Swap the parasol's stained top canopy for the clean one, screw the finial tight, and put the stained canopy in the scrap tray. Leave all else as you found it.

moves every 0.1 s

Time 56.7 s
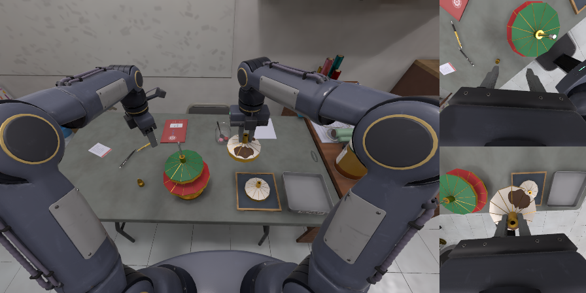C548 R526613353500600499600500503021e558538285 L441616360500600500562500422060e436540284

R550519495 L550483495500507499500
R548522495 L551489496500506500500
R548525495 L553494496500506500500
R547526496 L553497495500506500500
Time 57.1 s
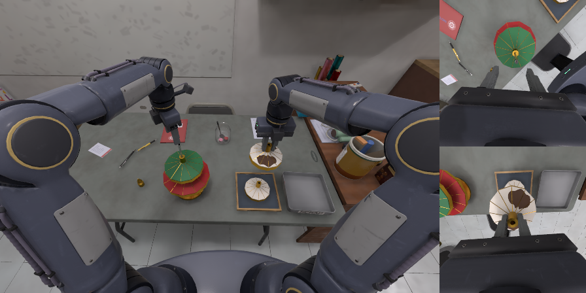C548 R546623352500600499600500503021e567538281 L463612359500600500554500416060e442539284

R546526496 L552499495500506500500
R546527495 L553503496500506500500
R546528495 L553506496500506499500
R545528495 L551510496500507499500
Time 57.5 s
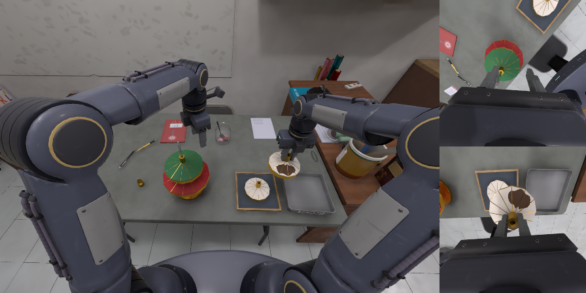C548 R566635350500600499600500503021e572539281 L486614357500600500546500411060e451540287

R545528495 L550514496500507500500
R546527496 L549519496500506500500
R545525496 L546521496500506499500
R544525497 L543525496500506499500
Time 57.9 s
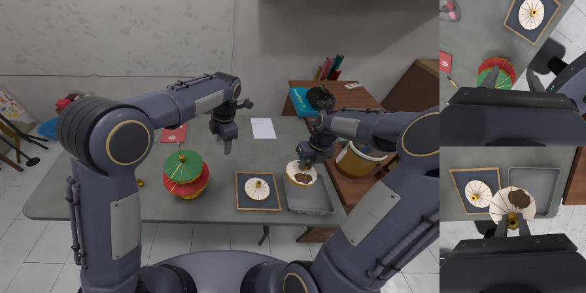C548 R586647349500600499600500503021e577542285 L507623356500600499538500407060e463544292

R543525497 L542527496501506499500
R544526496 L541529495500506500500
R541524495 L539530495500506500500
R532518495 L538534496500506499500
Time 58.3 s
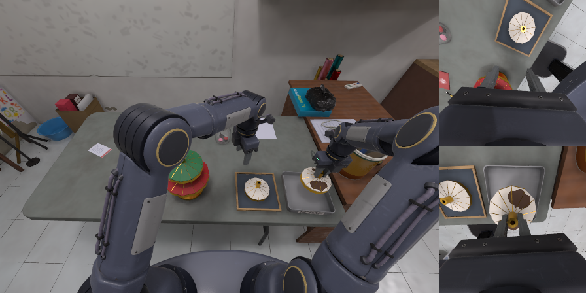C548 R605659347499600499600501503021e583548291 L525637355499600499529500404060e475551297

R518510497 L536535496501506499500
R507503499 L533536497501506500500
R501500499 L532538497500506500500e525528514
L528542497500505499500
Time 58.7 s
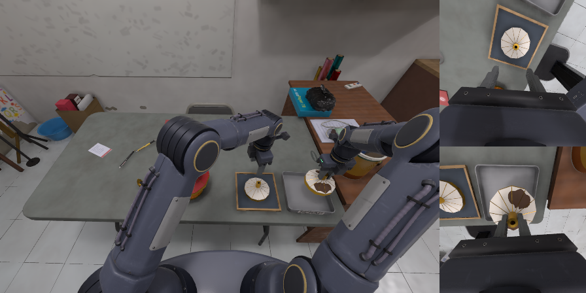C548 R608661347500600499600500503021e585550292 L540653354499600499520499402060e487562302

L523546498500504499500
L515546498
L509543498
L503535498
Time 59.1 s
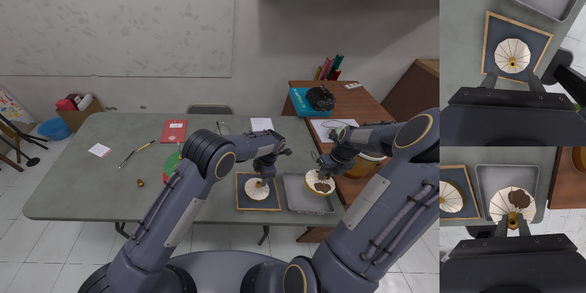C548 R608661347500600499600500503021e585550292 L546673353499600499518499402060e496574307

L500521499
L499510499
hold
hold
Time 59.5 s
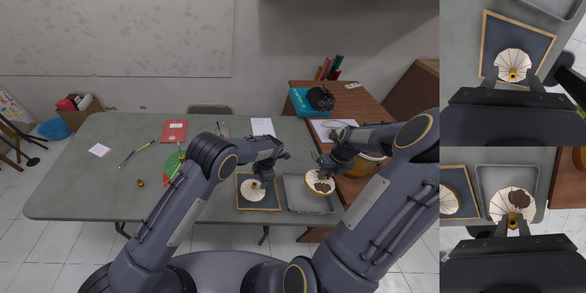C548 R608661347500600499600500503021e585550292 L546677353500600499518499402060e497577308

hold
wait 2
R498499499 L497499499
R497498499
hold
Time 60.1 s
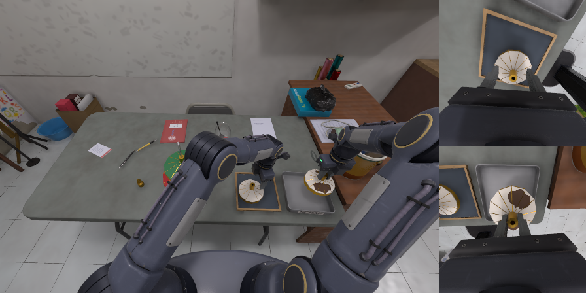C548 R608661347500600499600500503021e585550292 L546677353500600499518499402060e497577308

hold
hold
L493499498
L486501496501500500486
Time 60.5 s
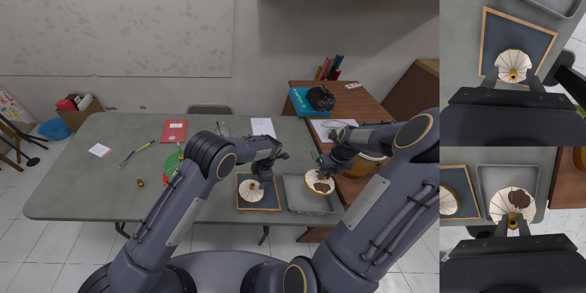C548 R607660347500600499600500503021e585550292 L545677353500600499518499402060e496576308

L482506496
R499499499 L483512496500500500500
L489516498
L496516499
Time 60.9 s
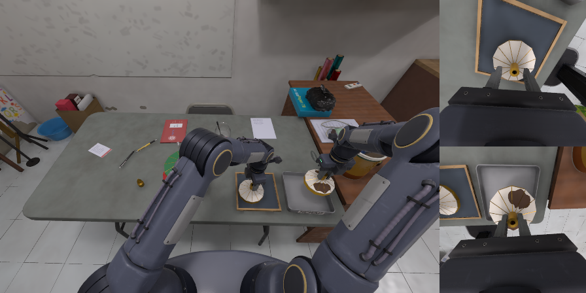C548 R608661347500600499600500503021e585550292 L538683352500600500518500402046e494575309

L499513499
L499509499
L499504499
hold
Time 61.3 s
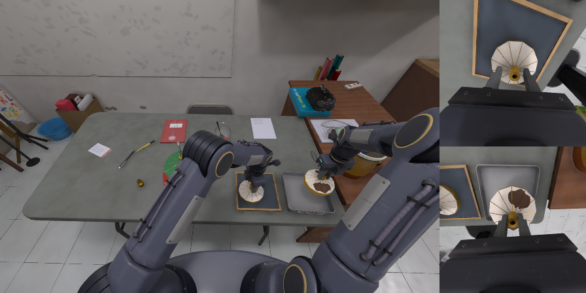C548 R607661347500600499600500503021e585550292 L538687352500600500518500402046e495578310

L499499499500500500460
L499499499500500500460
L500500499500500500460
hold
L499499499500500500460
L499499499500500500470
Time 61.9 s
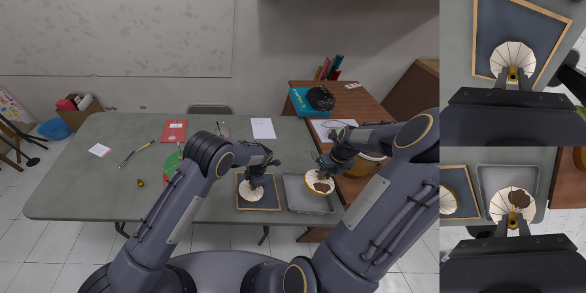C548 R607661347500600499600500503021e585550292 L539687352500600500518500402021e495578310

hold
L499499499
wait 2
L499495499
L499491499
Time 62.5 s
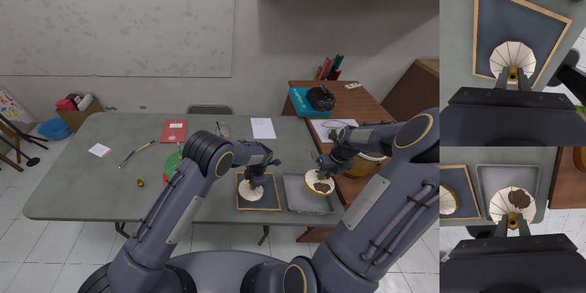C548 R607661347500600499600500503021e585550292 L538686352500600500518500402020e495578310

L500484499
L500480499
L500483498
L499488498
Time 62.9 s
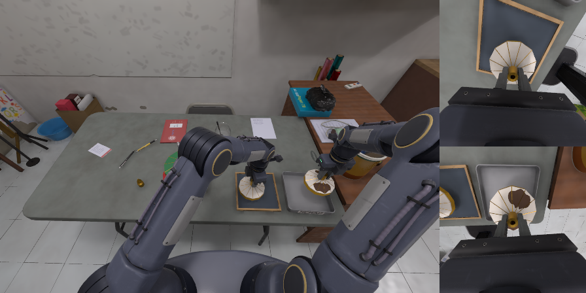C548 R608661347500600499600500503021e585550292 L539679351500600500518500402020e494574308

L499493499e496498502
hold
hold
hold
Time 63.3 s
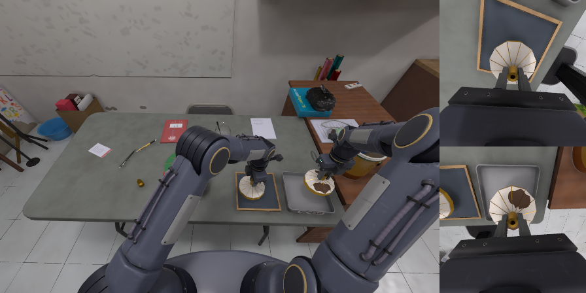C548 R608661347500600499600500503021e585550292 L539678351499600500518500402020e493573308

L496492500
L492482501
L487467501
L482457500
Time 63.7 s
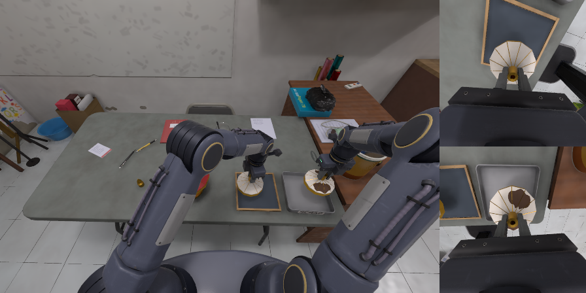C548 R607661347500600499600500503021e585550292 L535668352500600500518500402020e489568307

L480450500
L479449501
L480450501
L480451501
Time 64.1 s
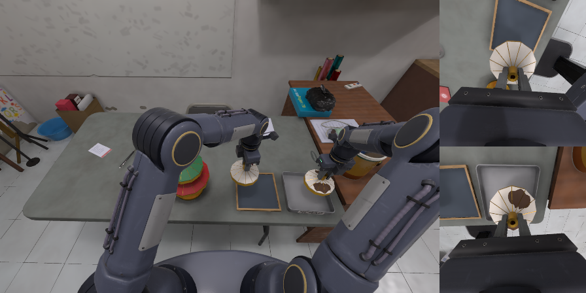C548 R608661347500600499600500503021e585550292 L526646353500600500518500402020e479556301

L480448501
L481448501
L480445501e479486490
L479447502
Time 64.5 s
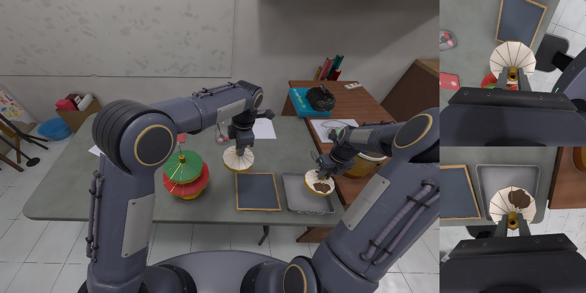C548 R608661347500600499600500503021e585550292 L519626354500600500518500402020e470548295

L474451503
L468455502500500500500
L460464501
L453472502
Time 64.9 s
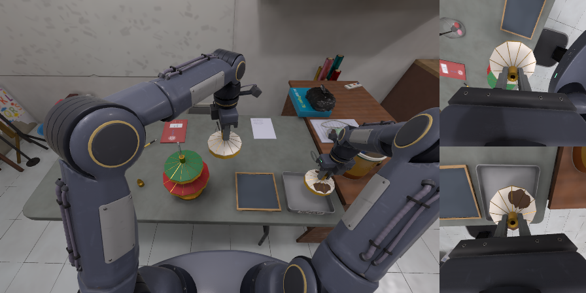C548 R608661347500600499600500503021e585550292 L503606355500600500518500402020e461543290

L449484503
L448493504
L445497504
L444499504
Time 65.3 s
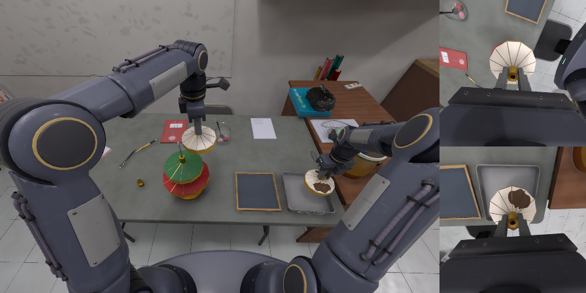C548 R608661347500600499600500503021e585550292 L484603357500600500518500402020e449540286

L448500503
L454501503
L470504502
L485506500
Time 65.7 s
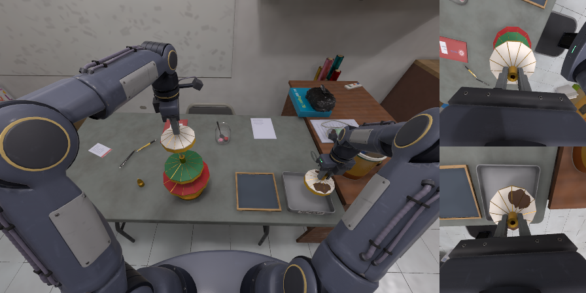C548 R608661347500600499600500503021e585550292 L465605359500600500518500402020e442539284

L495504499
L498501499
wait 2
L499500498
L499502498
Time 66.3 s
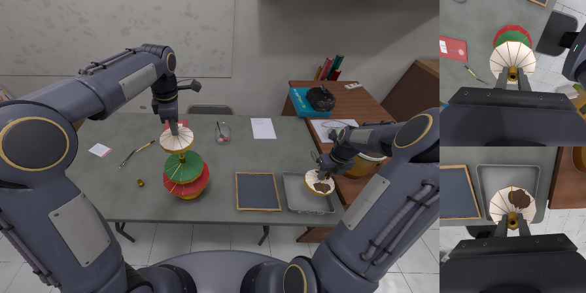C548 R608661347500600499600500503021e585550292 L464605359500600500518500402020e441539284

L499503498
L500504499
L500504499
L500504499
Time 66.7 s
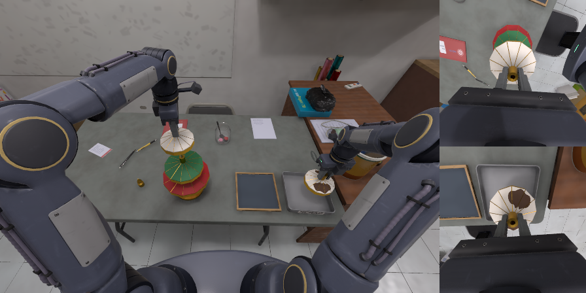C548 R608661347500600499600500503021e585550292 L464607358500600500518500402020e441539284

L499504498
L499505498
L499503498
L499501498
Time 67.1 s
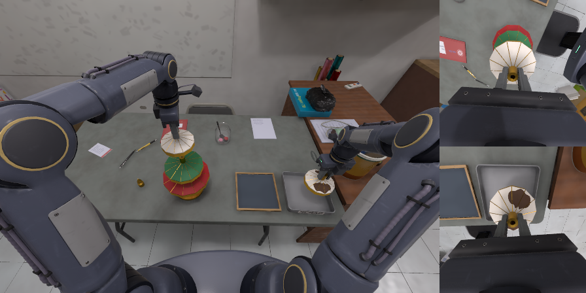C548 R608661347500600499600500503021e585550292 L464609358500600500518500402020e441539284

hold
hold
L499505498
L499511498
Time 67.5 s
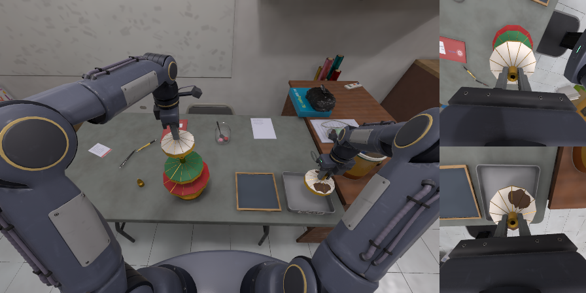C548 R608661347500600499600500503021e585550292 L464611358500600500518500402020e441539284

L499518498
L499523498
L500525498
L500525498
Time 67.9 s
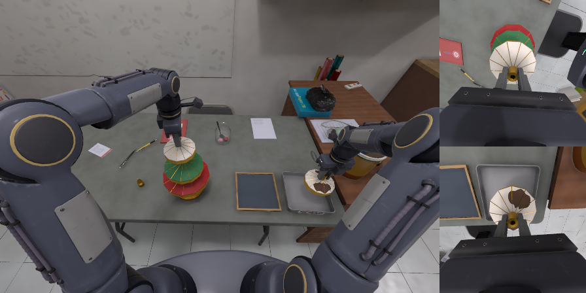C548 R608661347500600499600500503021e585550292 L464621358500600500518500402020e441540285

L500522498
L500517497
L500512497
L499508498
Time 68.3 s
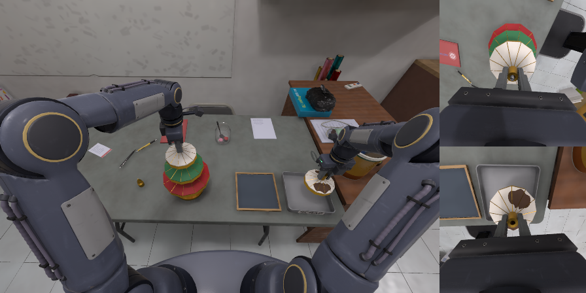C548 R608661347500600499600500503021e585550292 L464627358500600500518500402020e442541287

L499504498
L499501498500500500525
hold
hold
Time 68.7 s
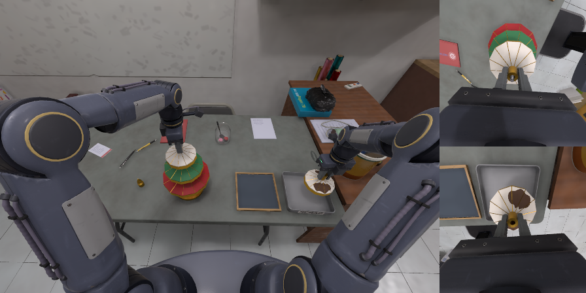C548 R608661347500600499600500503021e585550292 L464628358499600500518500402029e442541288

hold
hold
hold
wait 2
L500492499
